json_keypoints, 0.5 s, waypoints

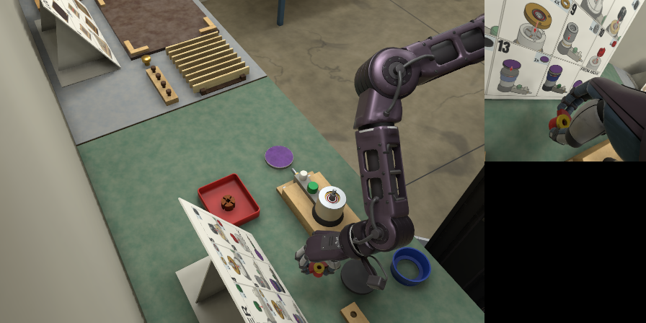R 564 -81 70, 0 0 -100, 74 -67 0, 26, tips 13 19 105, 20 56 105, 5 58 105, -8 35 47, -18 35 43. Base. Camera 871 156 861, -31 -55 -78, -87 49 0
{"arm": {"points": [563.9, -80.3, 190.4, 547.1, -65.5, 70.3, 580.9, -96.3, 70.5], "thumb": [13.0, 19.0, 104.6], "index": [19.9, 56.5, 105.1], "middle": [5.2, 58.2, 105.2], "ring": [-8.4, 34.9, 47.1], "little": [-18.2, 34.7, 43.1]}, "base": [0.0, 0.0, 0.000]}

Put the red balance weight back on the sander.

{"arm": {"points": [532.9, -109.7, 294.5, 521.4, -102.3, 174.3, 545.2, -120.9, 174.7], "thumb": [15.1, 37.2, 99.5], "index": [18.9, 48.5, 103.1], "middle": [4.7, 49.1, 102.2], "ring": [-8.4, 35.9, 47.2], "little": [-18.0, 34.9, 42.8]}, "base": [0.1, -0.1, 0.000]}
